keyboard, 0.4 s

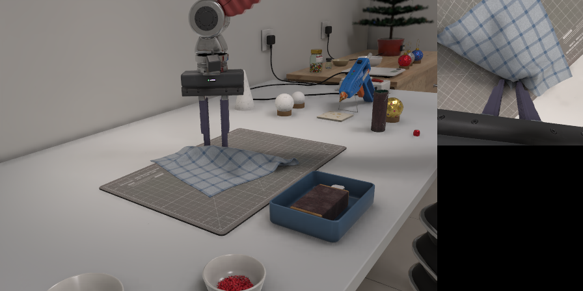R -20 295 864, 0 100 0, -100 0 9, 28. Camera 314, -2 32 95, 100 5 0

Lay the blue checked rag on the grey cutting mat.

> r16 w2 z3
